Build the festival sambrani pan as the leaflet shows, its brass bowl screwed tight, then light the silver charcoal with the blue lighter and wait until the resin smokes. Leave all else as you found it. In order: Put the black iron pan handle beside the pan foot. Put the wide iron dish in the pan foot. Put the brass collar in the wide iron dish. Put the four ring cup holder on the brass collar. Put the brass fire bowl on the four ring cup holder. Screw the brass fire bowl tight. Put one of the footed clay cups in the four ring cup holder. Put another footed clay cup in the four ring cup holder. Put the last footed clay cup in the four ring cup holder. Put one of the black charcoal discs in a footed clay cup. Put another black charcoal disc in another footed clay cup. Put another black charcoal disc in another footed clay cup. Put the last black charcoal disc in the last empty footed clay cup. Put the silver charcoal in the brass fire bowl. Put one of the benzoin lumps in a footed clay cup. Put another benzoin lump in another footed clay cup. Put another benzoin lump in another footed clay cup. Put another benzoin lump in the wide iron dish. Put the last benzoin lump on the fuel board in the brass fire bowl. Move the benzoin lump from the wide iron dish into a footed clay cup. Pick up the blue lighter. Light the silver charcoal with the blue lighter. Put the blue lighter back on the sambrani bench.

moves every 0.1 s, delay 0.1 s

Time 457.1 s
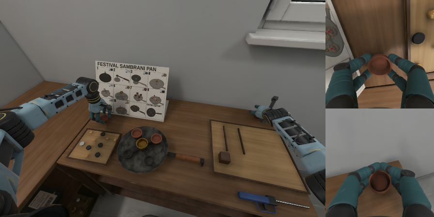C545 R638635377539558572588499453000t519496630i519507630m481530631r481471631e597583266 L413638368500600501462501408032t519524630i519476631m481476631r481523631e394569294 E512545

hold
hold
hold
hold
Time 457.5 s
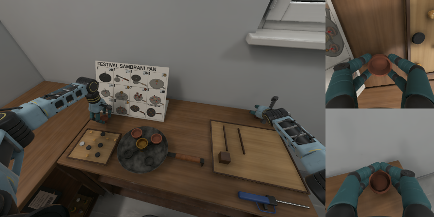C545 R638635377539558572588499453000t519496630i519507630m481530631r481471631e597583266 L413638368500600501462501408032t519524630i519476631m481476631r481523631e394569294 E512545

hold
hold
hold
hold
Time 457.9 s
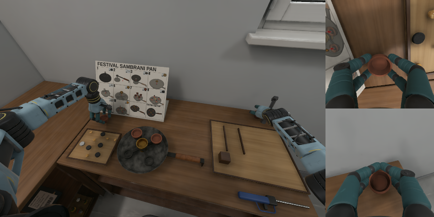C545 R638635377539558572588499453000t519496630i519507630m481530631r481471631e597583266 L413638368500600501462501408032t519524630i519476631m481476631r481523631e394569294 E512545

hold
hold
hold
hold
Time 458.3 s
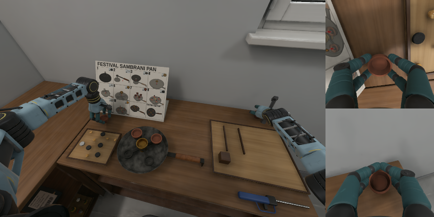C545 R638635377539558572588499453000t519496630i519507630m481530631r481471631e597583266 L413638368500600501462501408032t519524630i519476631m481476631r481523631e394569294 E512545

hold
Li501510497m501511497r501490497
Li501510497m501511497r501490497
Li501510497m501511497r501490497
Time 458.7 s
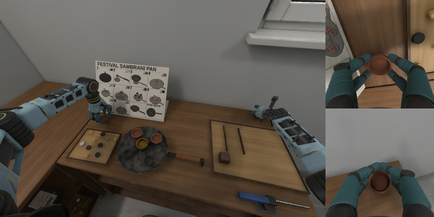C545 R638635377539558572588499453000t519496630i519507630m481530631r481471631e597583266 L413638368500600501462501408032t519524630i519476631m481476631r481523631e394569294 E512545

Li501510497m501511497r501490497
Li501510498m501511497r501490497
Lt499494499i501510498m501511497r501490497
Li501510498m501511497r501490497
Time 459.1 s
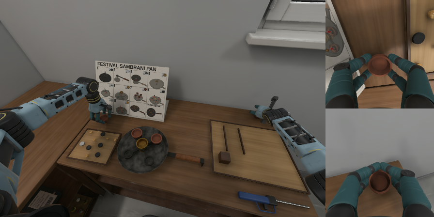C545 R638635377539558572588499453000t519496630i519507630m481530631r481471631e597583266 L413638368500600501462501408032t519524630i519476631m481476631r481523631e394569294 E512545

Li501510497m501511497r501490497
Li501510497m501511497r501490497
Li501510497m501511497r501490497
Li501510497m501511497r501490497
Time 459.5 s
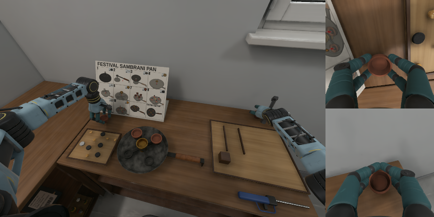C545 R638635377539558572588499453000t519496630i519507630m481530631r481471631e597583266 L413638368500600501462501408032t518524631i519476631m481476631r481523631e394569294 E512545

Li501510497m501511497r501490497
Li501510497m501511497r501490497
Li501510497m501511497r501490497
Li501510497m501511497r501490497
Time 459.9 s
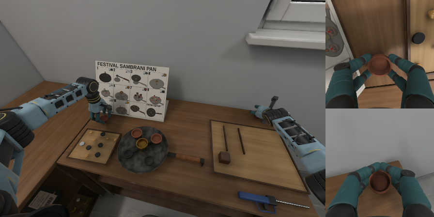C545 R638635377539558572588499453000t519496630i519507630m481530631r481471631e597583266 L413638368500600501462501408032t518524631i519476631m481476631r481523631e394569294 E512545

Li501510497m501511497r501490497
Li501510497m501511497r501490497
Li501510497m501511497r501490497
Li501510497m501511497r501490497
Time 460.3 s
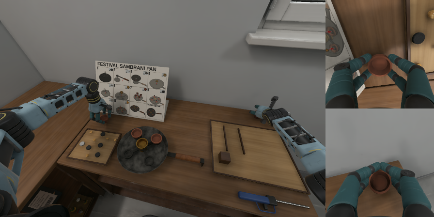C545 R638635377539558572588499453000t519496630i519507630m481530631r481471631e597583266 L413638368500600501462501408032t518524631i519476631m481476631r481523631e394569294 E512545

Li501510497m501511497r501490497
Li501510497m501511497r501490497
Li501510497m501511497r501490497
Li501510497m501511497r501490497
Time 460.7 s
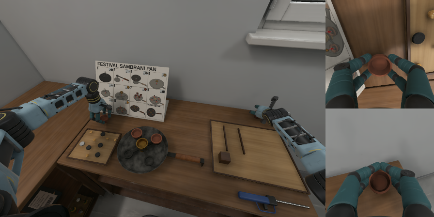C545 R638635377539558572588499453000t519496630i519507630m481530631r481471631e597583266 L413638368500600501462501408032t518524631i519476631m481476631r481523631e394569294 E512545

R499495497 L501496498
R499490496 L501492497
R498483493e513495490 L501486497
R497476491e517493487 L500481496
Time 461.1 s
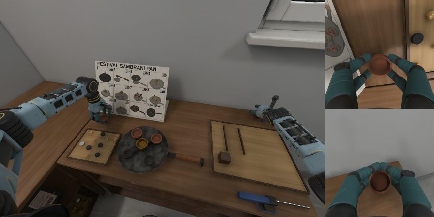C545 R638632377539558572588499453000t519496630i519507630m481530631r481471631e600582265 L413636368500600501462501408032t518524631i519476631m481476631r481523631e394569294 E512545

R494468489e521491483 L500474494
R491463487500499500500 L501469493
R485465484500496500500 L501466492
R478471481500493500500 L501465492t500493498i501511497m501512496r501488496
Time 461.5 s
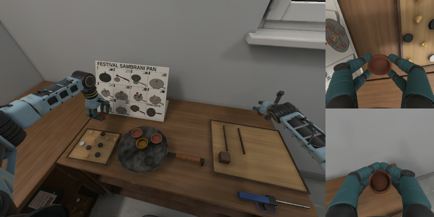C545 R640618372539557572588499453000t519496630i519507630m481530631r481471631e611576257 L418623368500600501461501408032t518524631i519476631m481476631r481523631e395562294 E512545

R469481479500489500500 L504466489t500491498i501513496m501514496r501487496
R462488478500486501500 L508470485500499500500t500490497i501515495m501516495r501485495
R458493477500484501500 L512477481500495500500i501515495m501515495r501485495
R456495476500484501500 L516485478499490500500i501515496m501515495r501485496
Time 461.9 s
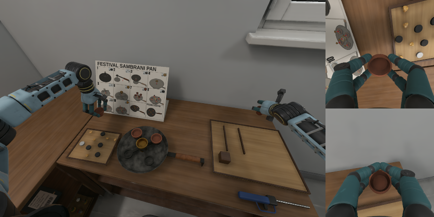C545 R631613367531557576593499463000t519496630i519507630m481530631r481471631e615575250 L420614364500600501461501408031t519524630i519476631m481476630r481523631e393560292 E512545

R455497476500484500500 L519492476499487500500i501515496m501516495r501485496
R455497476500484500500e511491479 L521496474499487500500
R455497477500483500500 L522498472500487500500
R455497476499483501500 L523499471500487499500
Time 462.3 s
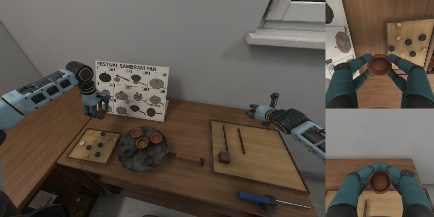C545 R616612360518557580598499480000t519496630i519507630m481530631r481471631e620573241 L426611357499600501474501403031t519524630i519476631m481476630r481523631e390559289 E512545

R455498476499483501500 L524499471499487499500
R455497476499484501500 L525499471499487499500
R455497477500484501500 L524499472499487500500
R455497477500484500500 L524499471500487500500
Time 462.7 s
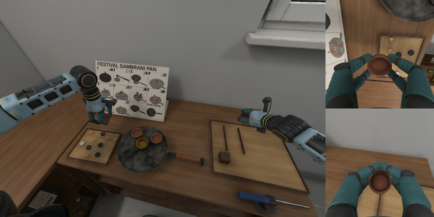C545 R601611353503558582600499498000t519496630i519507630m481530631r481471631e622571236 L434611348499600501489501401031t519524630i519476631m481476630r481523631e388558286 E512545

R455497476500483500500 L524499471500487500500
R455497476500483500500 L524499471500487499500i501515495m501515495r501486495e498496498
R455497477500483501500 L524499471499487499500
R455497478500484501500 L524499471499487499500
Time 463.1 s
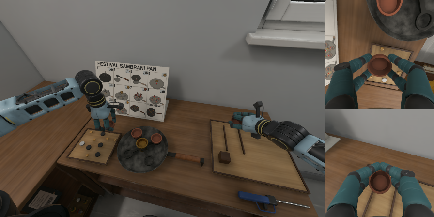C545 R584610345486557581598499518000t519496630i519507630m481530631r481471631e624569231 L442611338499600501506501400031t519524630i519477631m481476630r481523631e386557285 E512545

R455497478500484501500 L525499471499487499500
R456497478500484500500e501495500 L525499471500487500500
R456497477500483500500 L525499471500487500500
R456496477500483500500 L524499471500487500500
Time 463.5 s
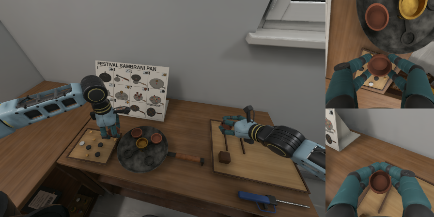C545 R571609339474557578594499533000t519496630i519507630m481530631r481471631e624568231 L449611329499600501519501402031t519524630i519477631m481476630r481523631e386557285 E512545

R455496477500483501500 L524498472499487499500
R455496477500484501500 L524498472499487499500
R456496478500484500500 L523499473499487499500
R459496479500485500500 L520500475500488500500t499491498i501515496m501515495r501486496
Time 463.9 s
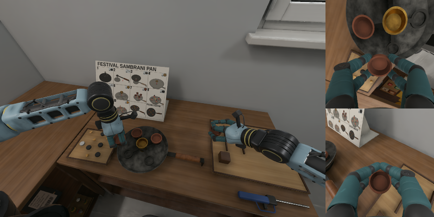C545 R556609332460557571587499549000t519496630i519507630m481530631r481471631e624568231 L457611320499600501533501406031t519524630i519477631m481477630r481523631e388558287 E512545

R463496481500486500500 L516504480500490500500i501515496m501515495r501486496
R467497483500488500500 L512508485i501515496m501515495r501486496
R473498486500490500500 L508512490i501514496m501515495r501486496
R478498489500492500500 L504513495t500494499i501509497m501510497r501491497
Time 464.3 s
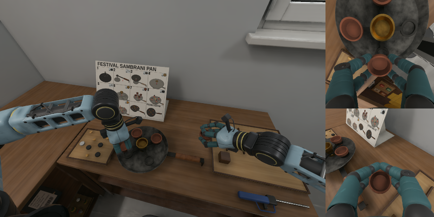C545 R543608326449557564578499563000t519496630i519507630m481530631r481471631e623570235 L463613314499600501543501410031t518524631i519477631m481477630r481523631e390561289 E512545

R483499492500494500500 L501511498i501509497m501510497r501491497
R489499494500496500500 L500509499i501509497m501510497r501491497
R494499496 Li501509497m501510497r501490497
Li501509497m501510497r501490497
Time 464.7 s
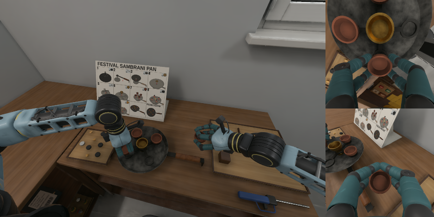C545 R539607324446558561574499567000t519496630i519507630m481530631r481471631e622570236 L463616314499600500543501410032t519524631i519476631m481477630r481523631e390562289 E512545

Li501509497m501510497r501490497
L500499499500499500500i501509497m501510497r501490497
Li501509498m501510498r501490498
Li501509498m501510498r501490498
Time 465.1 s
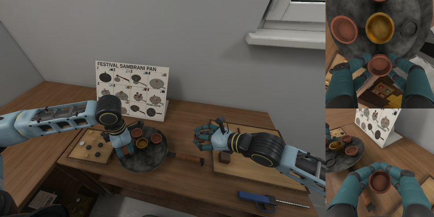C545 R538607324445558561574499567000t519496630i519507630m481530631r481471631e622571236 L463617314499600500544501410032t519524631i519476630m481477630r481523631e390562289 E512545

Li501509498m501510497r501490497
Li501510497m501510497r501490497
Li501510497m501511497r501491497
Li501510497m501511497r501491497
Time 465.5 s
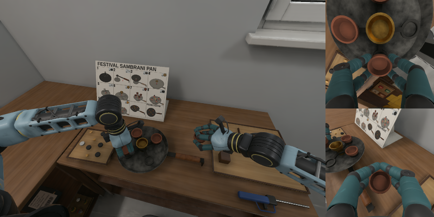C545 R539607324445557561574499567000t519496630i519507630m481530631r481471631e622571236 L463616314499600500544501410032t519524631i519476630m481476631r481523631e390562289 E512545

R500500500 Li501510498m501510497r501491498
Li501510498m501510497r501490498
Li501510498m501510497r501490498
Li501509497m501510497r501490497
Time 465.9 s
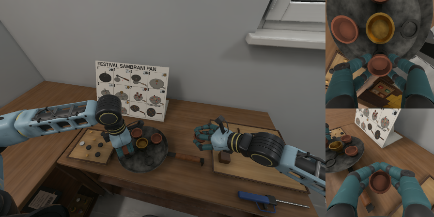C545 R539607324445558561574499567000t519496630i519507630m481530631r481471631e622571236 L463616314499600500544501410032t519524631i519476631m481476630r481523631e390562289 E512545

Li501509497m501510497r501490497
Li501510497m501510497r501490497
Li501510497m501510497r501491497
Li501509497m501510497r501491497
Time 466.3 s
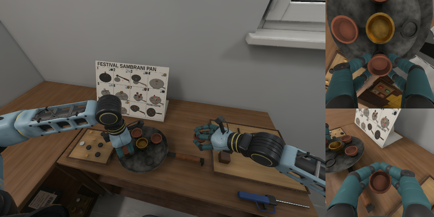C545 R539607324445558561574499567000t519496630i519507630m481530631r481471631e622571236 L463616314499600500544501410032t519524631i519476631m481476630r481523631e390562289 E512545

Li501509497m501510497r501490497
Li501509498m501510497r501490497
Li501509498m501510497r501490497
Li501509498m501510497r501490497
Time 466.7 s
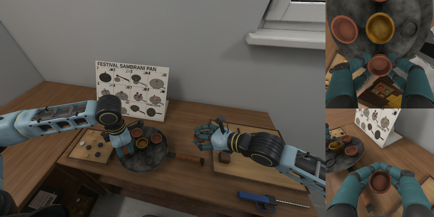C545 R539607324445558561574499567000t519496630i519507630m481530631r481471631e622571236 L463616314499600500544501410032t519524631i519476631m481476630r481523631e390562289 E512545

Li501510497m501510497r501491497
Li501510497m501510497r501491497
Li501510497m501510497r501491497
Li501509497m501510497r501490497
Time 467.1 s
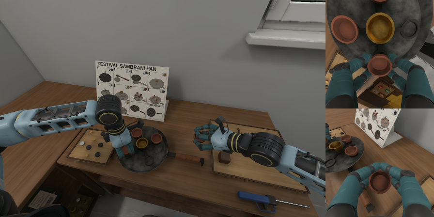C545 R539607324445558561574499567000t519496630i519507630m481530631r481471631e622571236 L463616314499600500544501410031t519524631i519476630m481477630r481523631e390562289 E512545

Li501509498m501510497r501490497
Li501509498m501510497r501490497
Li501509498m501510497r501490497
Li501509498m501510498r501491498
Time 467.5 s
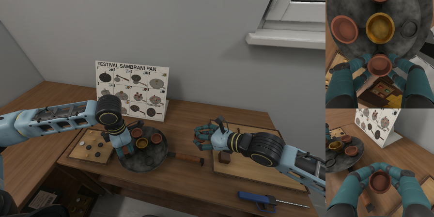C545 R539607324445558561574499567000t519496630i519507630m481530631r481471631e622571236 L463616314499600500544501410032t519524631i519476631m481476630r481523630e390562289 E512545

Li501509498m501510498r501491498
Li501509497m501510497r501491497
Li501510497m501510497r501490497
Li501509497m501510497r501491497
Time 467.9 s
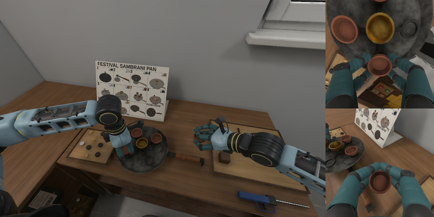C545 R539607324445558561574499567000t519496630i519507630m481530631r481471631e622571236 L463616314499600500544501410031t519524631i519476630m481476630r481523630e390562289 E512545

Li501509498m501510497r501491498
Li501509498m501510497r501491498
Li501509498m501510497r501491498
Li501509497m501510497r501490497
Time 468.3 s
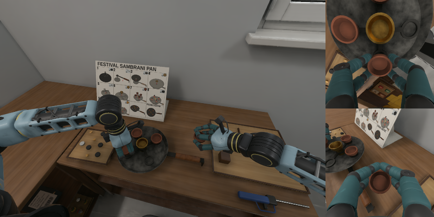C545 R539607324445558561574499567000t519496630i519507630m481530631r481471631e622571236 L463616314499600500544501410032t519524631i519476631m481477630r481523631e390562289 E512545

Li501509497m501510497r501490497
Li501509498m501510497r501490497
Li501509498m501510497r501491497
Lt499493498i502509498m501510497r502491497
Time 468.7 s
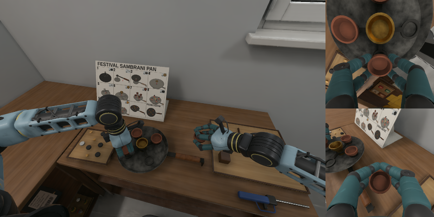C545 R539607324445558561574499567000t519496630i519507630m481530631r481471631e622571236 L463616314499600500544501410032t519524631i519476630m481477630r481523631e390562289 E512545

Li502509498m502510497r502491498
Li502509498m502510497r502491498
Li502510498m502510497r502491498
Li502510497m502511497r502491497
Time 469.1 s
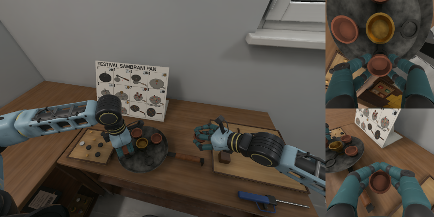C545 R539607324445558561574499567000t519496630i519507630m481530631r481471631e622571236 L463616314499600500544501410031t518524631i519476631m481476630r481523631e390562289 E512545

Li502510497m501511497r502491497
Li501510497m501511497r501491497
Li501509498m501511497r501491498
Li501509498m501510497r501491498
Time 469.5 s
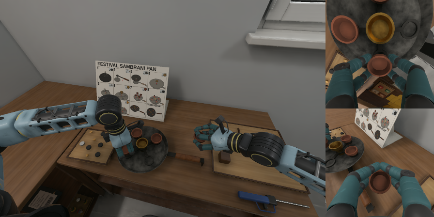C545 R539607324445558561574499567000t519496630i519507630m481530631r481471631e622571236 L463616314499600500544501410031t518524631i519476631m481476630r481523630e390562289 E512545

Li501509497m501510497r501491498
Li501510497m501511497r501491498
Li501510497m501511497r501491498
Li501509498m501511497r501491498
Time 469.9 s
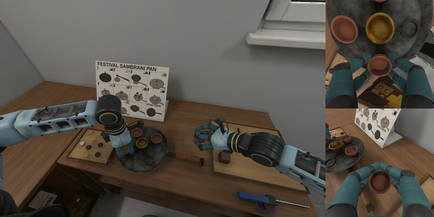C545 R539607324445558561574499567000t519496630i519507630m481530631r481471631e622571236 L463616314499600500544501410031t518524631i519476631m481476630r481523631e390562289 E512545

Li501509497m501510497r501491497
Li501509497m501510497r501491497
Li501510497m501511497r501491497
Li501510498m501511497r501491498
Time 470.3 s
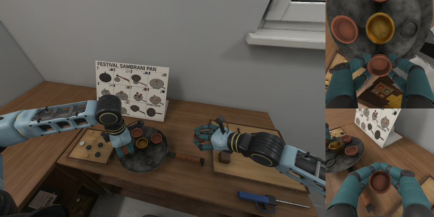C545 R539607324445558561574499567000t519496630i519507630m481530631r481471631e622571236 L463616314499600500544501410031t518524631i519476630m481476630r481523630e390562289 E512545

Li501510498m501511497r501491498
Li501510498m501511497r501491498
Li501510497m501511497r501491497
Li501510497m501511497r501491497
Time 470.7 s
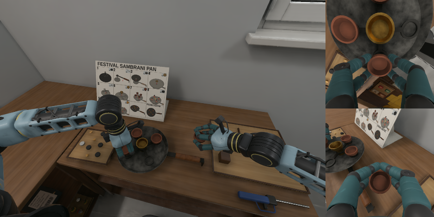C545 R539607324445558561574499567000t519496630i519507630m481530631r481471631e622571236 L463616314499600500544501410031t518524631i519476631m481476630r481523631e390562289 E512545

Li501510497m501511497r501491497
Li501510497m501511497r501491498
Li501510497m501511497r501491498
Li501510497m501511497r501491498
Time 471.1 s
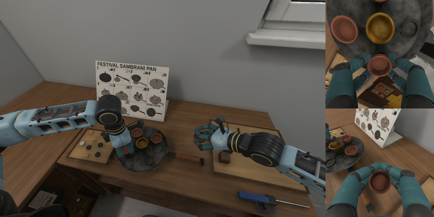C545 R539607324445558561574499567000t519496630i519507630m481530631r481471631e622571236 L463616314499600500544501410031t518524631i519476631m481476630r481523631e390562289 E512545

Li501509498m501511497r501491498
Li501509498m501511497r501491498
L500500499i501509498m501511497r501491498
L500501499i501510497m501511497r501491497
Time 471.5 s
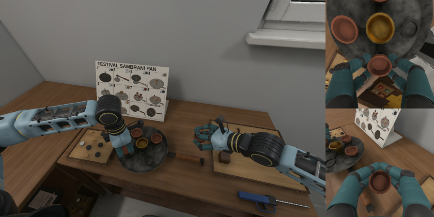C545 R539607324445558561574499567000t519496630i519507630m481530631r481471631e622571236 L463616314499600500544501410031t518524631i519476631m481476630r481523631e390562289 E512545

L500502499i501510497m501511497r501491497
L501503499i501510497m501511497r501491497
L501504499i501510497m501511497r501491498
L501505499i501510497m501511497r501491498
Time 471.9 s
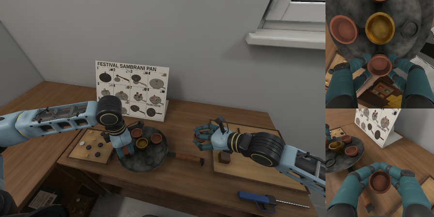C545 R539607324445558561574499567000t519496630i519507630m481530631r481471631e622571236 L463617314499600500544500410031t518524631i519476631m481476630r481523630e391562289 E512545

L500506499i501509497m501511497r501491498
L500506499i501509498m501510497r501491498
L500507499
L500507499
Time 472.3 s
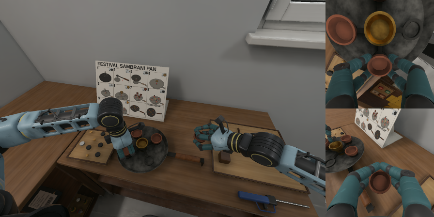C545 R539607324445558561574499567000t519496630i519507630m481530631r481471631e622571236 L463619314499600500544501410031t518524631i519476631m481476630r481523631e391563289 E512545

L500506499
L500506499
L500505499
L500505499
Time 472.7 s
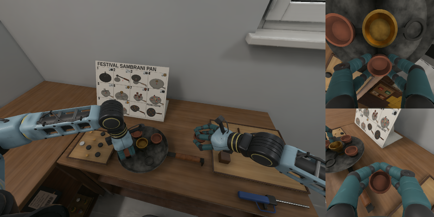C545 R539607324445558561574499567000t519496630i519507630m481530631r481471631e622571236 L463622314499600500544501410031t518524631i519476631m481476630r481523631e391564289 E512545

hold
L500499499i501510497m501511497r501491497
Lt500493498i501512497m501512497r501490497
Li501512497m501512497r501490497
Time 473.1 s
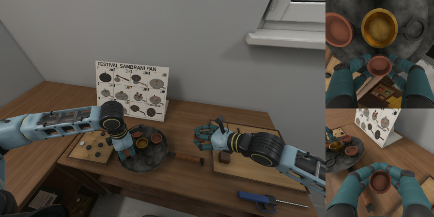C545 R539607324445557561574499567000t519496630i519507630m481530631r481471631e622571236 L464622314499600500544501410031t518523630i519476631m481476630r481523631e391564290 E512545

Li501511497m501512497r501490498
Li501511497m501512497r501490497
hold
hold
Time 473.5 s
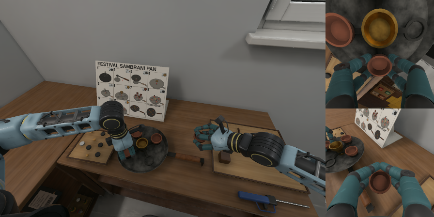C545 R539607324445557561574499567000t519496630i519507630m481530631r481471631e622571236 L464622314499600500544501410031t519524630i519476631m481476630r481523631e391564289 E512545

hold
hold
hold
hold
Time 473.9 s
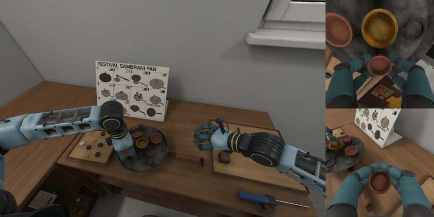C545 R539607324445558561574499567000t519496630i519507630m481530631r481471631e622571236 L464622314499600500544501410031t519523630i519476631m481476630r481523631e391564289 E512545

hold
hold
hold
hold
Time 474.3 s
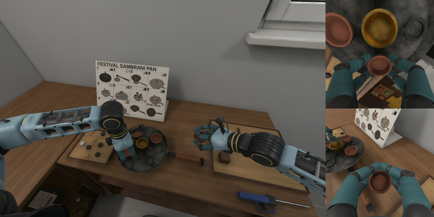C545 R539607324445558561574499567000t519496630i519507630m481530631r481471631e622571236 L464622314499600500544501410031t519523630i519476631m481476630r481523631e391564289 E512545

hold
hold
hold
hold
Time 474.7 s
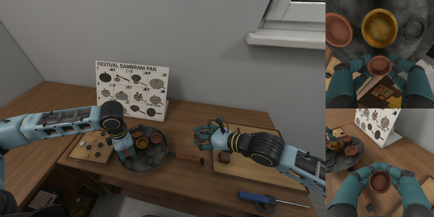C545 R539607324445558561574499567000t519496630i519507630m481530631r481471631e622571236 L464622314499600500544501410031t519523630i519476631m481476630r481523631e391564289 E512545

hold
hold
hold
hold
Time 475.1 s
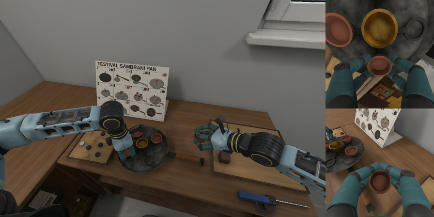C545 R539607324445558561574499567000t519496630i519507630m481530631r481471631e622571236 L464622314499600500544501410031t519523630i519476631m481476630r481523631e391564289 E512545

hold
hold
hold
hold
